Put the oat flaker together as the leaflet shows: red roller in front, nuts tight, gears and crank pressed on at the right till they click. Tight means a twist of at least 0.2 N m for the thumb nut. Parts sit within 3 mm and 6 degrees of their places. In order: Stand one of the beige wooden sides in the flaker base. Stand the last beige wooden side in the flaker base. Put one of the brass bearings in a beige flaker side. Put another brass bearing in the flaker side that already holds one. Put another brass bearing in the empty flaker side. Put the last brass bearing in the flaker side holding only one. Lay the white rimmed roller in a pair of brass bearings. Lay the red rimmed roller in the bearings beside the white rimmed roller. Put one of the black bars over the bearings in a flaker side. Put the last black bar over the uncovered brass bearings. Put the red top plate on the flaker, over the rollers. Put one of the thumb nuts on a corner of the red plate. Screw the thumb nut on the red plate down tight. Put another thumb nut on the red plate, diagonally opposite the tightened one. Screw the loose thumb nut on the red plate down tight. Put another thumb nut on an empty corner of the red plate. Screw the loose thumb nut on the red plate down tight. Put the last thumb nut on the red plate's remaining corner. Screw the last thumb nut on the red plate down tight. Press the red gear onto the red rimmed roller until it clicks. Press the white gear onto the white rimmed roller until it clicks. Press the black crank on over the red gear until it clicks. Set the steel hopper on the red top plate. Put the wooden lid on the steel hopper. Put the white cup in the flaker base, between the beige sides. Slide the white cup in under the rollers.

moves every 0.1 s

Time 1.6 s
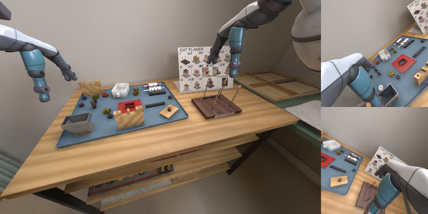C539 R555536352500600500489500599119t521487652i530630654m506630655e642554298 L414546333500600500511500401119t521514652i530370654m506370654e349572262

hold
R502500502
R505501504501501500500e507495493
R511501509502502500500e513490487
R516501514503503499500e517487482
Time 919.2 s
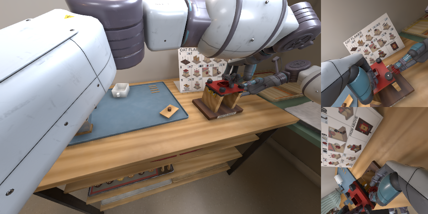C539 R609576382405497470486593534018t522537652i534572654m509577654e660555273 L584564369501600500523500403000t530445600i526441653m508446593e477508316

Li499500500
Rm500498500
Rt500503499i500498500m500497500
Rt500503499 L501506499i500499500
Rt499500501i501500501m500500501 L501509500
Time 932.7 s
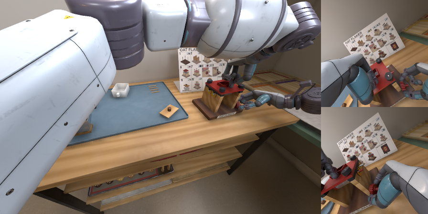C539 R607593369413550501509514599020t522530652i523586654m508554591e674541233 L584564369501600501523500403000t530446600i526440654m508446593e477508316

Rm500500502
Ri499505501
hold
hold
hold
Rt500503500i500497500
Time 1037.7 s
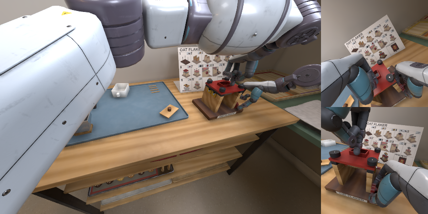C539 R604592370458591492475497597020t521530653i523586655m509554587e673545242 L584561369501600501523500403000t530445600i526442653m508446593e477507315

Rm500500506
Ri500501500
Rm499500503
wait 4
Rt500501500
Rt500504500i500496500m500500499
Rt500501500i500499500m500501500
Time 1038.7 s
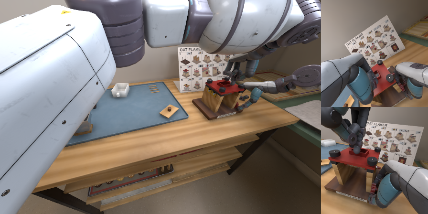C539 R604593370458591492475497597022t521529653i522588655m508554592e673545242 L584560369501600501523500403000t530445600i526442653m508446593e478507315

hold
R500499500t500504499i500496499m500500499
Rt500501500i500499500m500500501
Rt500503500i500496500
Rt500502501i500502501
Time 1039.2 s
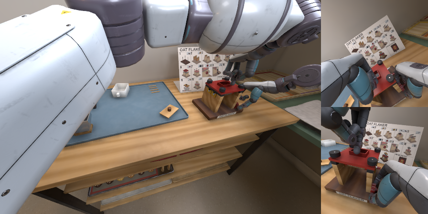C539 R604592370458591492475497597018t521532653i523586655m508554593e673545242 L584560369501600501523500403000t530445600i526442653m508446593e478507315

Rt500503500
Rt500499500i500498500
Rt500503499i500493499m500500498
Rt500506499i501490498m500499496
Rt501508498i501491498
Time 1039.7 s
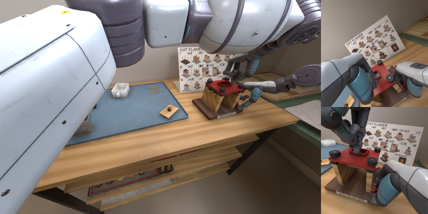C539 R604592370458591492475497597016t521533653i523584655m508554590e673545242 L584560369501600501523500403000t530445600i526442653m508446593e478507315

Rt501510498i501491498m500500496
Rm500500496
Rm500500496
Rm500500496
hold
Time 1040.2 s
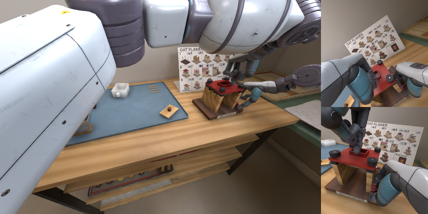C539 R604592370458591492475497597013t522535653i523582654m508554584e673545242 L584560369501600501523500403000t530445600i526442653m508446593e478507315

Rm501500496
hold
R501499500m500500497
R502497501i501492498m500501498
R503496501
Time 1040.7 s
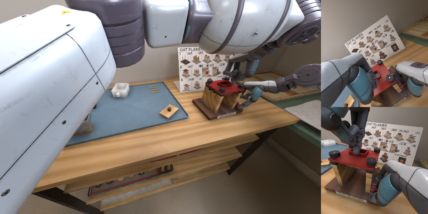C539 R604592370458591492475497597013t522535653i523582654m509555580e673545242 L584560369501600501523500403000t530445600i526442653m508446593e478507315

R503495502m500502498
R504494502
R503495501
R503497500
hold
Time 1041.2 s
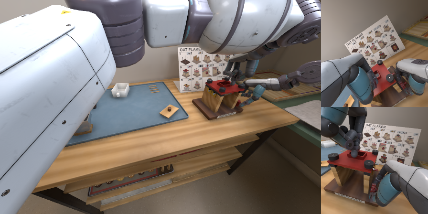C539 R606589370458591492475497597014t522535653i523582654m509556578e673545242 L584560369501600501523500403000t530445600i526442653m508446593e478507315

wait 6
R500500501
hold
hold
hold
R501499500
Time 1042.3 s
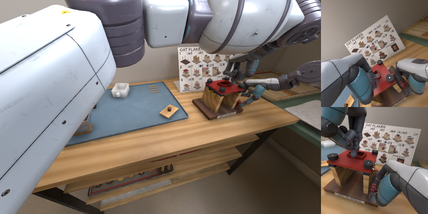C539 R606589371458591492475497597014t522535653i523582654m509556578e672545242 L584560369501600501523500403000t530445600i526442653m508446593e478507315

R502497500501500500500
R504495501503500501500
R505494502504500501500
R506493503505500502500
R506492504506501502500
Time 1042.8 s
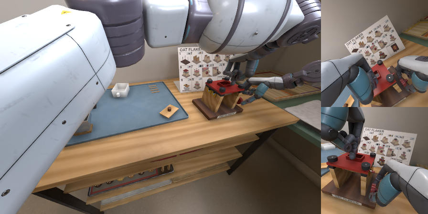C539 R608586372457590498475490596014t522535653i523582654m509556578e673544240 L584560369501600501523500403000t530445600i526442653m508446593e477507315

R504491504506501502500
R501491503506500502500
R500491503507500503500
R500492504508500503500
R501492504507500502500
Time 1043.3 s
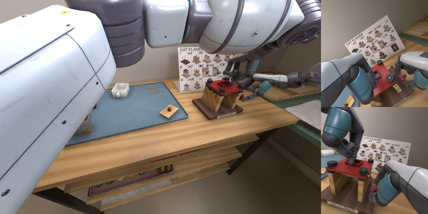C539 R609582374453588510476477594014t522535653i523582654m509556578e674542236 L584560369501600501523500403000t530445600i526442653m508446593e478507315

R501493504507500502500
R500493505507500503500
R500493504507500503500
R500493504507500502500
R500493503508500502500
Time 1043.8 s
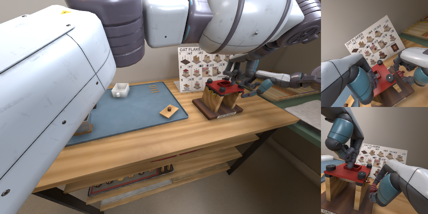C539 R609578377450584519477466591014t522535653i523582654m509556578e674540234 L584560369501600501523500403000t530445600i526442653m508446593e477507315

R498493503508500503500
R498493503507500503500
R497495502506500502500
R497497501505500502500
R498498501504500501500
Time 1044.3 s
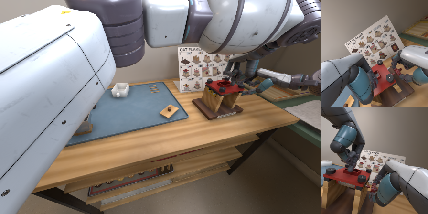C539 R607575379446579530479453586014t522535653i523582654m509556578e674539232 L584560369501600501523500403000t530445600i526442653m508446593e478507315

hold
R500499501501500501500
hold
hold
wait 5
R499500499
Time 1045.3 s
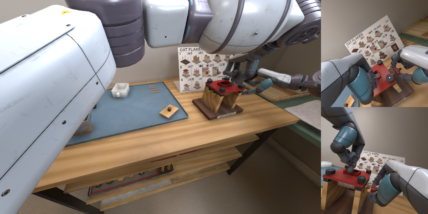C539 R607574379446578531479452585014t522535653i523582654m509556578e674539232 L584560369501600501523500403000t530445600i526442653m508446593e478507315

R498499499
R498499499
R498499499
R498500499
R498500499
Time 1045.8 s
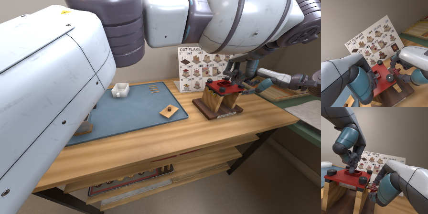C539 R606574378446578531479452585014t522535653i523582654m509556578e674539232 L584560369501600501523500403000t530445600i526442653m508446593e478507315

hold
R498500500
R498501500
R498501500
R498500500
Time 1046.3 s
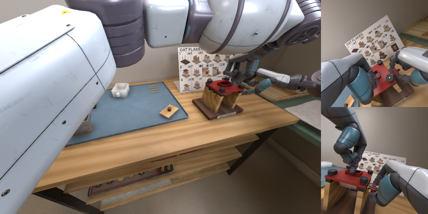C539 R605574378446578531479452585014t522535653i523582654m509556578e674539232 L584560369501600501523500403000t530445600i526442653m508446593e477507315

R497500500t501509498i501493499
R497500499
R497500499
R498500500
R498500500
